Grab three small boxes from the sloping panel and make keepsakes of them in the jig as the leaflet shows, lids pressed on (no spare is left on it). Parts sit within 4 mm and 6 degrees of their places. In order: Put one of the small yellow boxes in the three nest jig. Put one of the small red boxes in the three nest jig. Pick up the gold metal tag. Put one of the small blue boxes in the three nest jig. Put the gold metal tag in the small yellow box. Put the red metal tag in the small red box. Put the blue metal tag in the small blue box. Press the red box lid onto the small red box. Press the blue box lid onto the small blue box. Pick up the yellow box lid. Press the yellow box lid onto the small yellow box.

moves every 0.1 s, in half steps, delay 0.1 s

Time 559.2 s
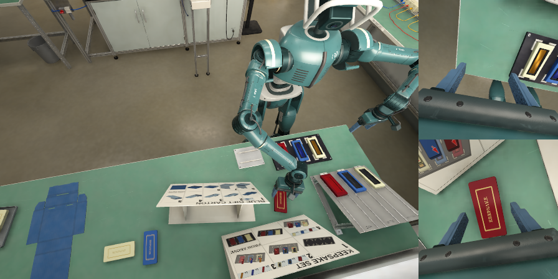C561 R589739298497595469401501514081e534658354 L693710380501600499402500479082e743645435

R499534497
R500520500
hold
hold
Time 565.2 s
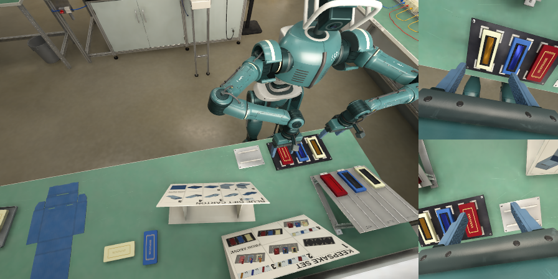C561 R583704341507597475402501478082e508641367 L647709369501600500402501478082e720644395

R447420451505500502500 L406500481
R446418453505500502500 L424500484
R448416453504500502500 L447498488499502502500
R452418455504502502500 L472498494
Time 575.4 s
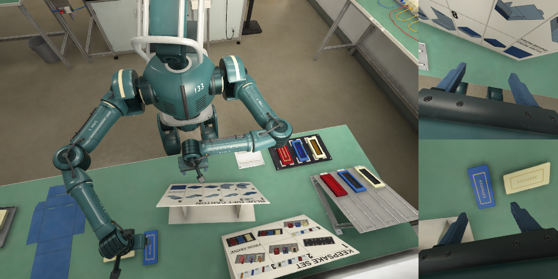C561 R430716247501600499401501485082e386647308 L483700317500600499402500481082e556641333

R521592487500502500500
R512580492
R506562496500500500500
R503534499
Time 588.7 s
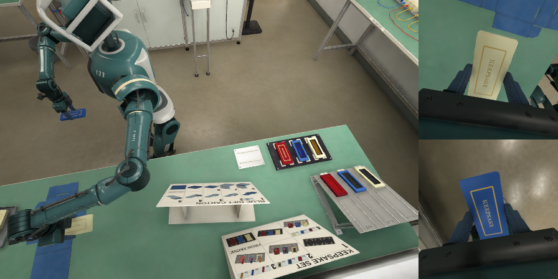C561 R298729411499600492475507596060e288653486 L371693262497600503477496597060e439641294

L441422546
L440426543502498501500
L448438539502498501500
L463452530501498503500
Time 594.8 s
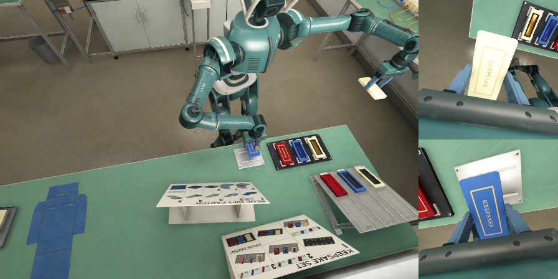C561 R556729365508600499403507478060e480653358 L693670414495600495403494478060e677632486

hold
hold
hold
hold
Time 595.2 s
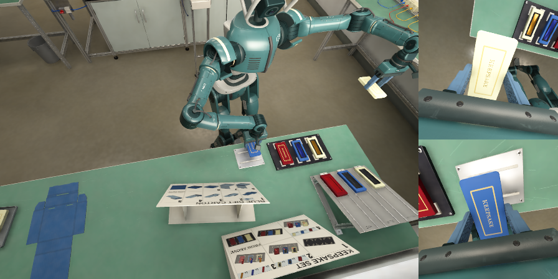C561 R556729365508600499403507478060e481653358 L693670415495600495403494478060e677632488

hold
hold
R533500499
R566500498
R590502498
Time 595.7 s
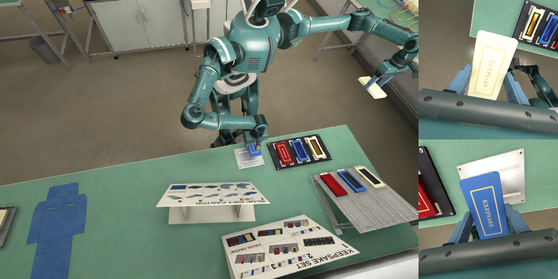C561 R559729365508600499403508478060e483654357 L693670415495600495403494478060e677632488

R603502499
R605502500
R605502500498502499500
R608500501
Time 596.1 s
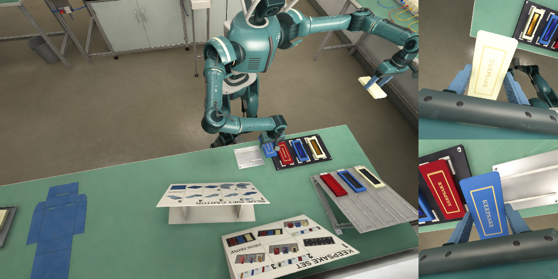C561 R580730365507600499403507478060e505656354 L693670415495600495403494478060e677632488

R610500502
R608500503
R608500503
R607504499
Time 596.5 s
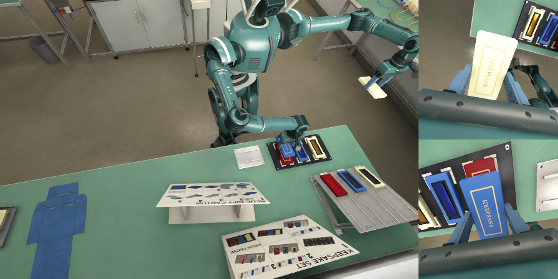C561 R604730365507600499402506479060e528658358 L693670415495600495403494478060e677632488

R604512497
R573530497
R538542497
R512530497
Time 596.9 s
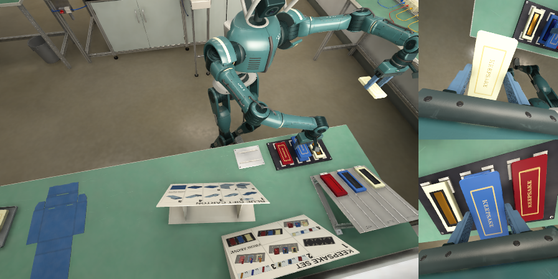C561 R625733366507600499402506479060e549662369 L693670415495600495403494478060e677632488

hold
hold
hold
R499508497500502500500
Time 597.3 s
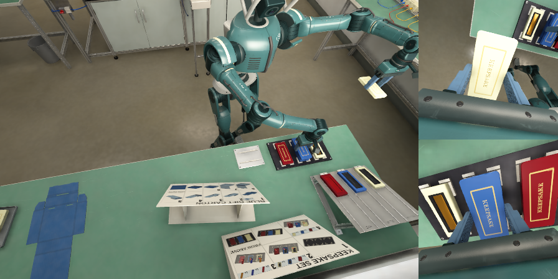C561 R627737365508600498402507479060e551664371 L693670415495600495403494478060e677632488

R499516497
R498518499
R498514499
R502508496
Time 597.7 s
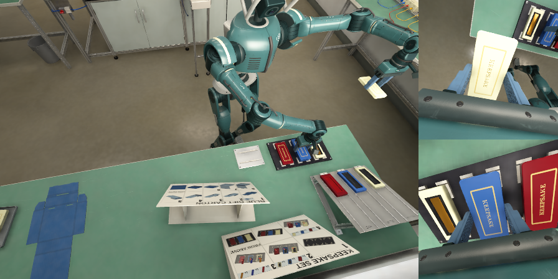C561 R627739365508600499402507480060e551666372 L693670415495600495403494478060e677632488

R504504495501500503500
R503508497501502507500
R502512501502500512500
R497516501500500509500
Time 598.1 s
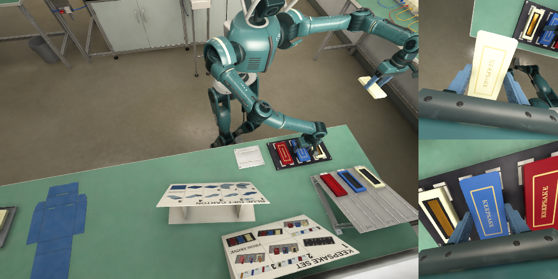C561 R627741364505600500402505480060e553667374 L693670415495600495403494478060e677632488

R496518500
R496516500
hold
hold
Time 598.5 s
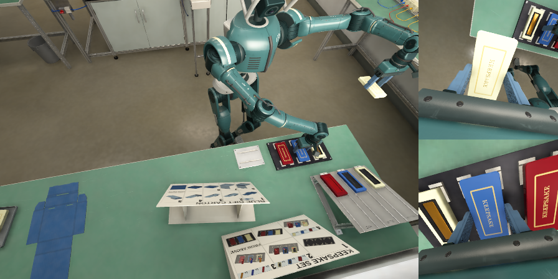C561 R627742365501600500402501480060e556667377 L693670415495600495403494478060e677632488

R501502498
hold
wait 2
R500500500
hold
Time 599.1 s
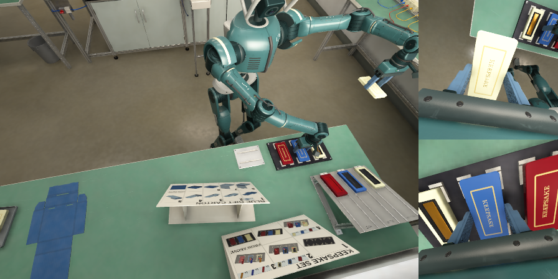C561 R627742365501600500402501480060e556667377 L693670415495600495403494478060e677632488

hold
hold
R498508499500500500514
R498510499501500498512 L497504497
R494484499 L486522483
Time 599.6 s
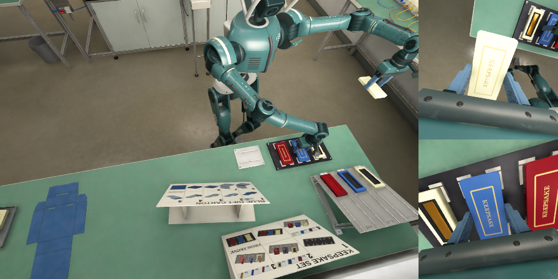C561 R627743365501600500402501480061e556667377 L693670415495600495403494478060e677632488

R487446499500498500500 L472542470
R459434495500490500500 L461556459
R428440490500484500500 L454566451
R409452489500482500500 L451570446
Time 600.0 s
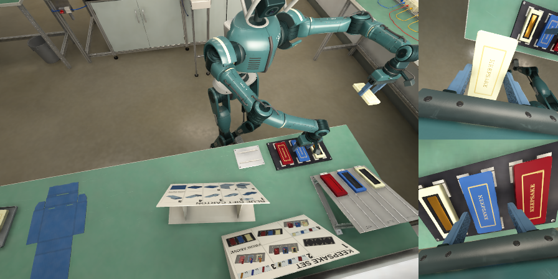C561 R623734364502600500403502477072e549662370 L688678409495600495403494478060e677635484

R404462491501480503500 L450572443
R401466492501478503500 L451574446500502500500e491520455
R401466492501478503500 L451576446e488520451
R400466494501478503500 L451572446
